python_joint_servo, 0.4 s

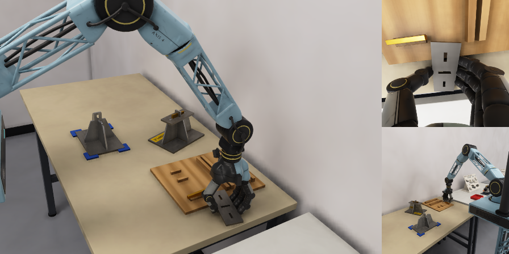R joints 16 52 8 93 -12 34 3, 775 -122 843, 2 -1 -100, 100 -5 2, 52, tips 0 -40 175, 30 35 178, 0 36 178, -30 36 178. Torso joints 561. Camera 269 -901 1614, 37 79 -48, 92 -39 6
arm.servo_j([0.271, 0.915, 0.147, 1.624, -0.212, 0.595, 0.046])
arm.gripper.move(0.052)
arm.move_thumb(0.000, -0.040, 0.175)
arm.move_index(0.030, 0.035, 0.178)
arm.move_middle(0.000, 0.036, 0.178)
arm.move_ring(-0.030, 0.036, 0.178)
torso.move(0.561)

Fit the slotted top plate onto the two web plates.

arm.servo_j([0.275, 0.898, 0.150, 1.632, -0.210, 0.599, 0.042])
arm.gripper.move(0.037)
arm.move_thumb(0.000, -0.021, 0.171)
arm.move_index(0.030, 0.024, 0.176)
arm.move_middle(0.000, 0.025, 0.176)
arm.move_ring(-0.030, 0.025, 0.176)
